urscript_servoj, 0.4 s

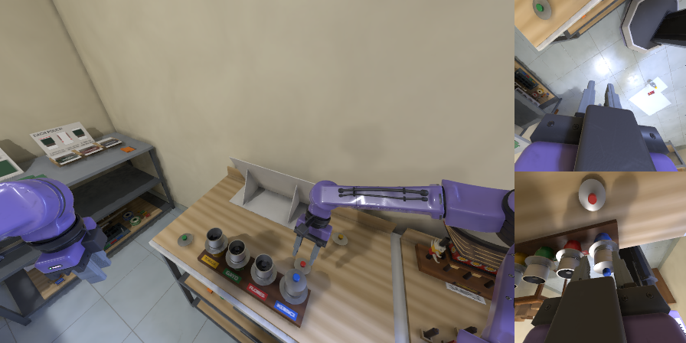R joints 131 54 38 114 -30 -80 103, 407 -212 177, -25 25 -94, -68 -73 -1, 42. L joints 153 72 43 125 -31 -114 1, 392 298 303, 0 0 -100, -99 -14 0, 21. Torso joints 761. Base. Camera 137 -16 714, 80 -14 -58, -18 -98 0
servoj([2.2849, 0.9366, 0.6652, 1.9959, -0.5176, -1.3882, 1.8033]) # right
rq_move(140) # right
servoj([2.6768, 1.2644, 0.7514, 2.1767, -0.5435, -1.9878, 0.0235]) # left
rq_move(197) # left
set_torso([0.761])
set_base([0.000, 0.000, 0.0000])

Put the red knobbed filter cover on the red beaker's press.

servoj([2.0629, 0.8657, 0.6662, 1.8297, -0.7140, -1.2483, 1.6130]) # right
servoj([2.6752, 1.2651, 0.7509, 2.1779, -0.5457, -1.9862, 0.0232]) # left
set_base([0.000, 0.000, -0.0002])
